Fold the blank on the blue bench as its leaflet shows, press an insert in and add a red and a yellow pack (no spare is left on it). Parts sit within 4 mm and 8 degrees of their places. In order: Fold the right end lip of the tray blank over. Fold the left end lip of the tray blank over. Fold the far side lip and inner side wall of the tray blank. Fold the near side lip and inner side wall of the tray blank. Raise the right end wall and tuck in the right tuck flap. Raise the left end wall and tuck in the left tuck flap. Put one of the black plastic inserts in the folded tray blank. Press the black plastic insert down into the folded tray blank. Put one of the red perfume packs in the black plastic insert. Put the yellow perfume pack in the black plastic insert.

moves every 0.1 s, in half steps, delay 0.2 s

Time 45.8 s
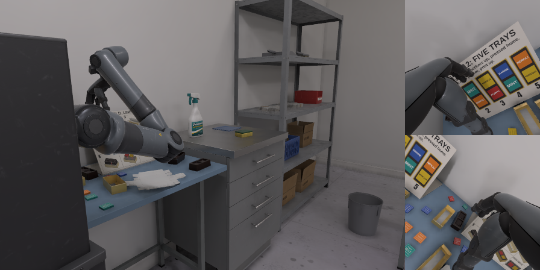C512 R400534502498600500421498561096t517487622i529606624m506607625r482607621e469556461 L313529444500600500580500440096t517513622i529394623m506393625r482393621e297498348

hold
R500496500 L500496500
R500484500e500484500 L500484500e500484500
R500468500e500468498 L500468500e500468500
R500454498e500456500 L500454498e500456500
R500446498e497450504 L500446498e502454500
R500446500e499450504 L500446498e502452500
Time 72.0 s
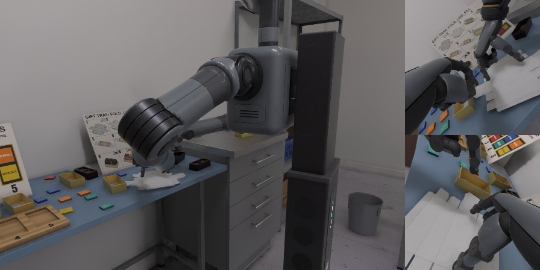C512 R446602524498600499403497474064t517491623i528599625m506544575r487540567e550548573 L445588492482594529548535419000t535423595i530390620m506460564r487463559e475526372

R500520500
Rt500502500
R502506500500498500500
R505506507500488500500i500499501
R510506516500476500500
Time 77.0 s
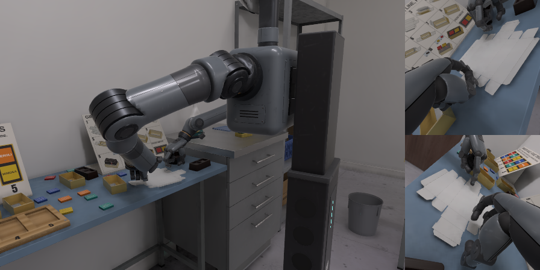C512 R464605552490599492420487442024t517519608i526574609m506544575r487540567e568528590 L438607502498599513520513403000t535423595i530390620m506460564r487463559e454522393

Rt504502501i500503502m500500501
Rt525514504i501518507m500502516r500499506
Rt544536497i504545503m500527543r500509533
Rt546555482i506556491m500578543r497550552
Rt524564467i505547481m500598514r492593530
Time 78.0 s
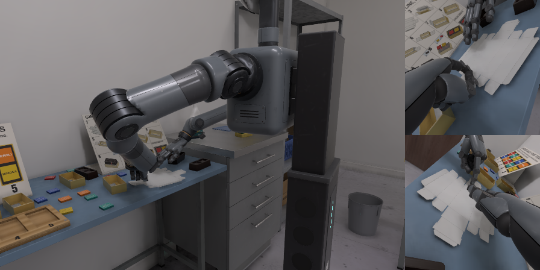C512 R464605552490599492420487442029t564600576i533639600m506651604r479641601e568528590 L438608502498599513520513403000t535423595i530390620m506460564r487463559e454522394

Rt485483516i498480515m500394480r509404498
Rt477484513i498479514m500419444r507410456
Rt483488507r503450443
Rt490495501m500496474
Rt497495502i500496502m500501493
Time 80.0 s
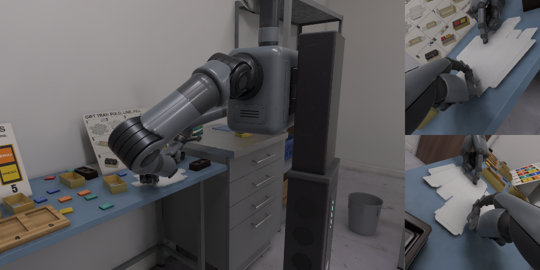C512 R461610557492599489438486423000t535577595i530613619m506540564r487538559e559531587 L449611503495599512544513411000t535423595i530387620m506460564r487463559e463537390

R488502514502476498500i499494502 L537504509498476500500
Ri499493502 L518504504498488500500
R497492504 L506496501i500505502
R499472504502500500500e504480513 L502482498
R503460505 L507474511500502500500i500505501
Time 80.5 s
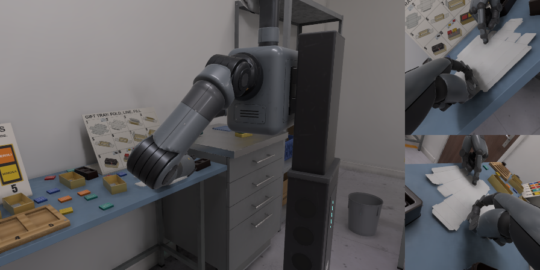C512 R458610560495599487454486413000t535577595i530610620m506540564r487538559e550533584 L457611505492599511561514422000t535423595i530387620m506460564r487463559e472548392

R511462506500500500500i500502500 L516478530505504505500i500501500
R519472511498502500500i500504499 L526488546509506507500i500498499e502524531
R524480515 L529498552509506507500e505528535
R526486520498502500500 L527500554509506507500i500498499e509530538
R526488520498502502500 L527504552509506507500e513532538
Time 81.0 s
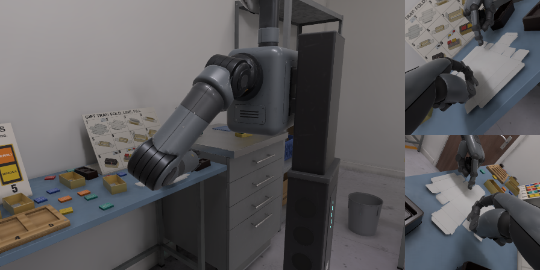C512 R461601563494599487453486413000t535577595i529609621m506540564r487538559e554528587 L461606512489598516558519421000t535423595i529391621m506460564r487463559e471550395

R528494518 L527504552511506508500e515532536
R528502518498502500500 L529506552511506508500e515530536
R520504515 L529508552511506508500
R511502508 L527514550509506507500
L521514539507506505500
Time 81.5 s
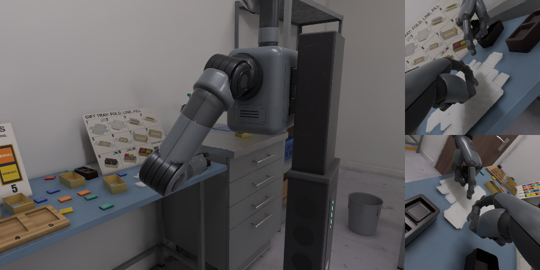C512 R468600568493599486451485414000t535577595i529610621m506540564r487538559e562526590 L469607527484595525552530420000t535423595i530390620m506460564r487463559e474558405

L510508517
R498500500
L500500498
hold
Rt500498502
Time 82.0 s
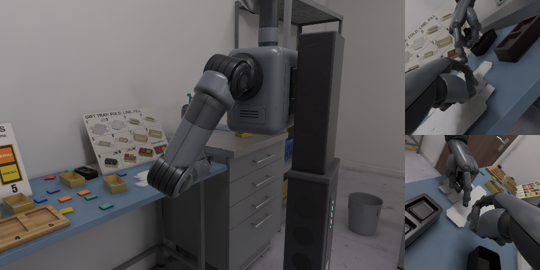C512 R469600568493599486451484414000t535577595i529610621m506540564r487538559e563526590 L472610534482594529548535420000t535423595i530390620m506460564r487463559e478563411

Rt499484516i500499501m500501502
Rt494457529i500497503m500501505r500501502
Rt488432527i499496503m500503508r500501504
Rt486432513m500502507r500501505
Rt487450500m500502505r500501505
Rt492472495m500501503r500502504
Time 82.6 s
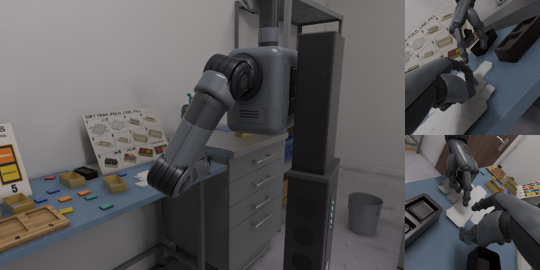C512 R469600568493599486452484414032t527526626i529607623m506542571r487538562e563526590 L472609534482594530548535420000t535423595i530390620m506460564r487463559e478563411

hold
Rr500501501
hold
hold
hold
hold
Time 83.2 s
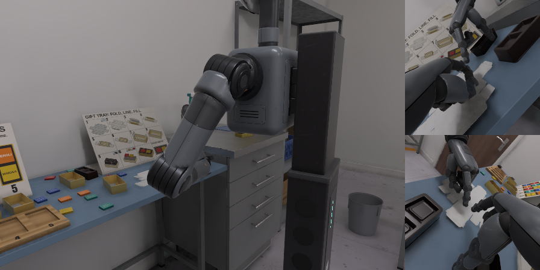C512 R469600568493599486452484414071t517487622i529606624m506543575r487540567e563526590 L472610534482594530548535420000t535423595i530390620m506460564r487463559e478563411

R503500494500504500500t500510502i500497501 L498498498500504500500
R508498489500506502500t500516502i499491502 L497496494500506500500
R510500485500508502500t500517497i499489501 L495496491500508500500
R508502485500510500500t500513493i499488500 L497496494502508500500
R506506485500510500500t500512486i499490495 L497498494500508500500
R506508485500508500500t500511487i499489489 L497500492500510500500
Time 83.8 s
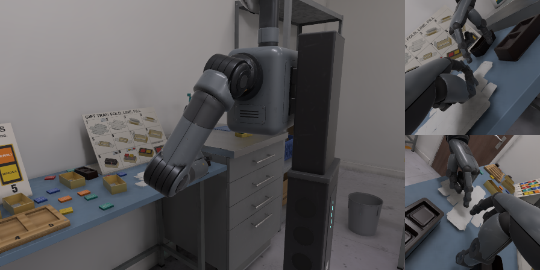C512 R470600566492599486448484416052t517502623i528597626m506543575r487540567e565526591 L472609533483594530545535418000t535423595i530390620m506460564r487463559e476561409

R508508485498508500500t500510492i499488485 L495500491500510500500
R506508487500508500500t500510497i499490489 L495500491500508500500
R506508487500508500500t500510499i499490494 L495500491500508500500
R508510489500508500500t500511499i499490498 L497500492500508500500
R506512489500508500500i499488500 L497502492500508500500
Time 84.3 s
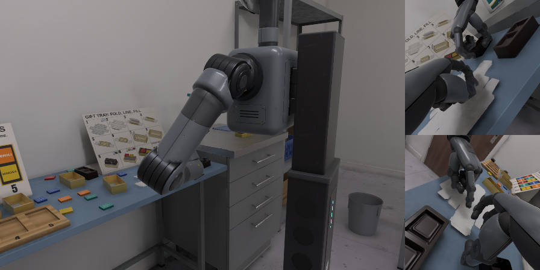C512 R472602562491599487441484421022t517521608i527576610m506543575r487540567e569525591 L471609530485594532538535414000t535423595i530390620m506460564r487463559e473558406

R503514490500508500500i499488500 L497504494500508500500
R503520492500506500500t500503500i500495500 L497508495500506500500
R505526495t500503500i500495499 L498510498
R503528496t500495500i500498499e494506497 L500510500
R500522498t500497499i499495498m500500499r500500498 L500508500
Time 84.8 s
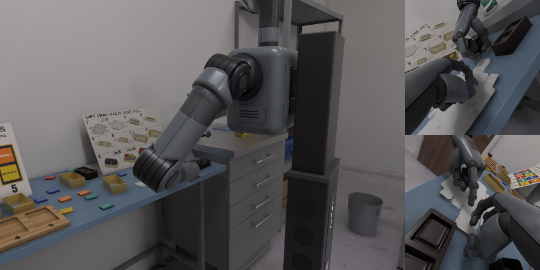C512 R473606559491599487436484425005t517531608i525561609m506543575r487540567e571526591 L470610528487594533532535412000t535423595i530390620m506460564r487463559e471556404

R496512497t500501500i500498500m500501500r500500499 L500508500
R497504494t500503500r500500501 L500508500
R495502491t500503501i500501501m500500501r500500501 L500510500
R495502493t500499500 L500510500e500500502
R497502495t500501499i500498499m500500499r500500499 L500512500
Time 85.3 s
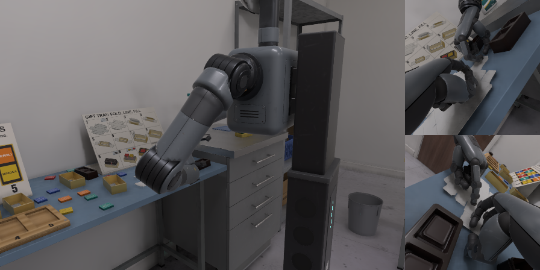C512 R473610559491599487436484425003t517531607i525558608m506544575r487540566e569528590 L470612528487594533532535412000t535423595i530390620m506460564r487463559e472556404

R498500498t500504499i499495498m500500497r500500497 L500510500
R498494498497500504500t501506498i500494497 L500506500
R498486498495500505500m500500497r500500497 L500504500
R498484498495500503500t500500501i501504502m500500502r500500502
R496484497495500503500r500500503 Li500502501
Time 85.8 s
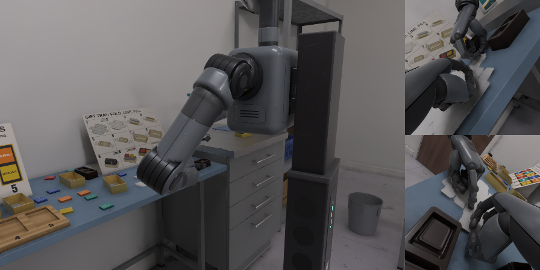C512 R472609557489598486436482425000t518535606i525553606m506544572r487540564e569528590 L470614528487593533532536412000t535423595i530389620m506460564r487463559e473557404

R495482495493500505500t499499503
R493482493493500505500i500502501
R491482491493500505500
R489484488493500505500 Li500503501
R488486484493500505500
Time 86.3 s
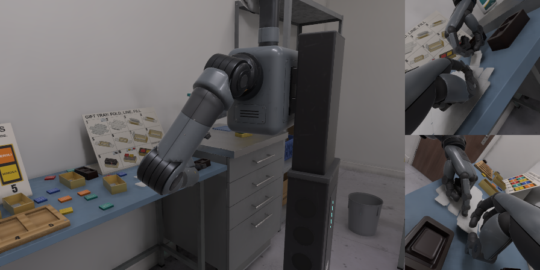C512 R470604556485597481437476426001t517534609i525558609m506544575r487540567e571528590 L470614529487593533532536412000t535423595i530389620m506460564r487463559e473557404

R486488482493500505500t500501499 Li500503502
R484490482493500505500
R484492484491500507500
R484494484491500507500 Li500502501
R484498482493500505500 Li500501500
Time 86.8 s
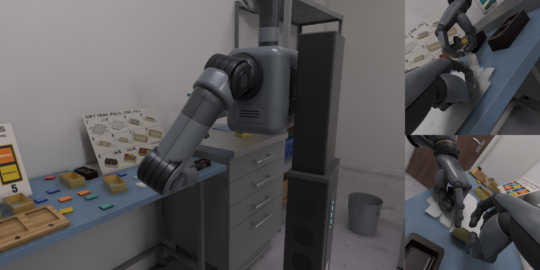C512 R467601551480595475438468428000t517535608i525558609m506544575r487540567e570530589 L470614529487593534532536412000t535423595i530389621m506460564r487463559e473557404

R486502482495500505500
R488504484495500505500
R489504488495500503500 Li500503501
R493504493 Li500504501
L500504500
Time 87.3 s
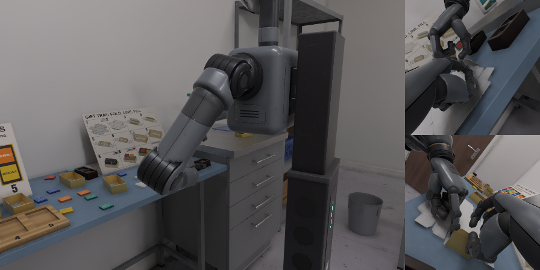C512 R463601546475592470440461430000t517535608i525558609m506544575r487540567e569534587 L470614529487593533532536412000t535423595i530388620m506460564r487463559e473557404

R498498498 Li500504501
R500478500e501482510 Li500504502
R502460502502500498500 L500502498i500505502
R508460515507500493500 L500490498
R516470532514500488500 L498474498498502500500
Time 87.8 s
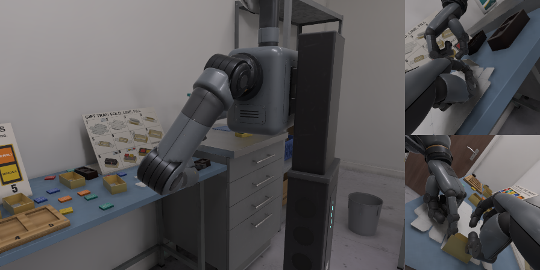C512 R462598546475592469440461430000t517535608i525558609m506544575r487540567e568534587 L470614529487593534532536412000t535423595i530389620m506460564r487463559e473557404

R522486543518500486500 L485450490494514499500i500502501
R522496543516500486500 L471434478490526499500i500498499
R512498528509500491500 L454434467488534498500i500497499
L443442462486534498500i500497499
R500500500 L433452458486534498500
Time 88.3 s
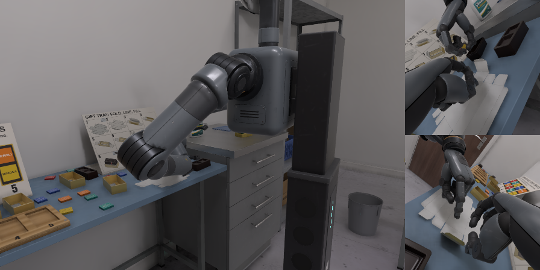C512 R467593555485597481437476426000t517535608i525558609m506544575r487540567e570524592 L466603525492595530520531407000t535423595i529392621m506460564r487463559e463547402

L429460458488534498500
L431470462490530499500
L436480469490526499500
L435490471490526499500
L427500470488528498500e476382586
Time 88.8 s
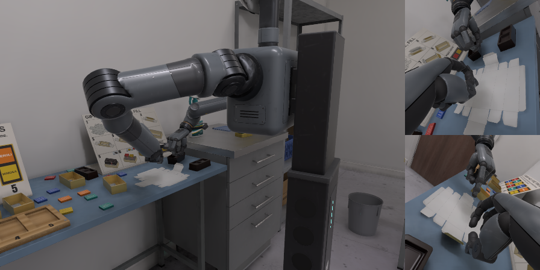C512 R467593556486597482437477426000t517535608i525558609m506544575r487540567e570523592 L449593514500598521492521403000t535423595i530390621m506460564r487463559e447511402

L429506472488526498500e484412585
L456504482492516499500
hold
L501502496
hold
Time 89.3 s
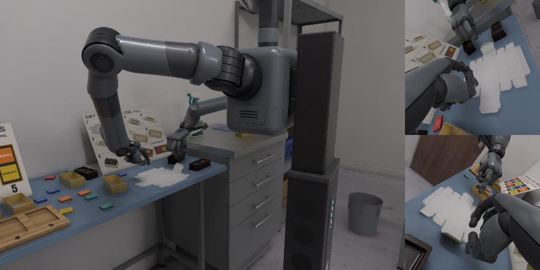C512 R467593556486597482437477426000t517535608i525558609m506544575r487540567e570523592 L435593508504599514473515405000t535423595i530390621m506460564r487463559e442487418

hold
R500506502t500499500i500501500 L530502514504488501500
R502512502502500498500t500493500i500507500 L559504526508476501500
R502514498t501492500i501508500 L569504526508474501500
R500510498502498498500t500493500 L563504525508474501500e525612433
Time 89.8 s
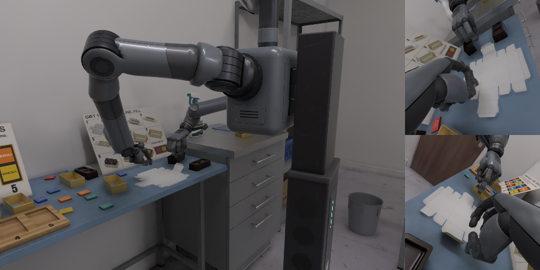C512 R467594556486597482437477426000t517535608i525558609m506544575r487540567e570523592 L437593509504599515476516404000t535423595i530390621m506460564r487463559e442489416

R500512500t500497500 L559508526510474501500e531616448
R500516502502500498500 L562518535512470502500
R502518500502500498500 L569526540512468504500
R502516500 L569534540514466504500
R502518498502500498500 L563544539514464502500
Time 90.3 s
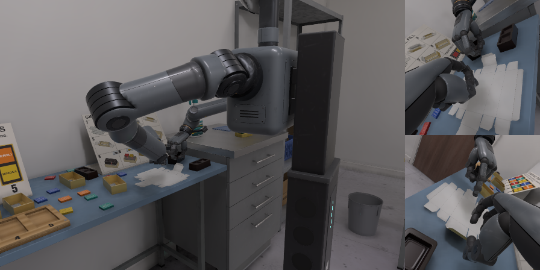C512 R467597556488598483437479425012t517527608i526566609m506544575r487540567e569524591 L454596517499597523500523403000t535423595i530390621m506460564r487463559e448518402

R498528498 L550558535514464502500e591632515
R495540495 L536568529512466502500e597614517
R495542493 L522558515508478501500e575574512
R495530491 L511536506e540534505
R490514486 L504520501e516512502
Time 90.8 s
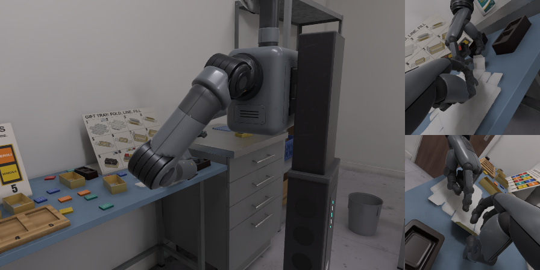C512 R467606555489598485437481425012t517527608i526566609m506544575r487540567e567528590 L469611528489594531532533411000t535423595i530390621m506460564r487463559e469553403

R484502482 L502512500502500500500e510508501
R486492484502500498500 L500508500e506504501
R489488488506500497500 L500506500
R491488491507500495500t500501500i500499500
R491492491507500495500t500502500i500498500e481484503 Li500502501
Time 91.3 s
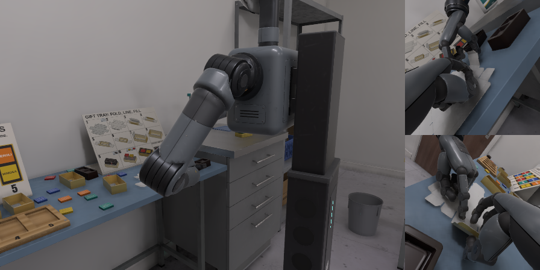C512 R464607552490598486437483425012t517527608i526566609m506544575r487540567e563530588 L470614528487594533533535412000t535423595i530388620m506460564r487463559e475558404

R491496489509498493500t500502499i500498499 Li500503501
R491498489511500491500t500501500i500499500
R491500489507500493500t500501500i500499500
R493500493505500497500t501503499i500497499m500500498r500500498 Li500504501
R500500500t500503500i500496500m500500501r500499500
